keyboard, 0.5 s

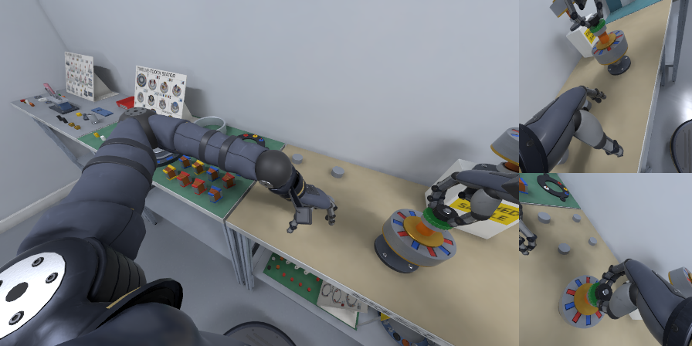R 391 315 216, 0 100 0, 5 0 100, 28, tips 12 25 124, 24 67 125, 6 69 125, -11 43 56, -22 42 51. L 135 419 248, 3 100 -9, -96 0 -26, 96, tips 15 10 124, 24 -104 125, 6 -104 125, -10 -40 66, -21 -39 60. Base. Camera 522, 0 69 73, 100 0 0

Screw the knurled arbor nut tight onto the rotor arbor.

R> d8 r30 s12 j1 z18 thumb -4 -24 3 index 1 18 1 middle 1 19 2 ring 0 0 3
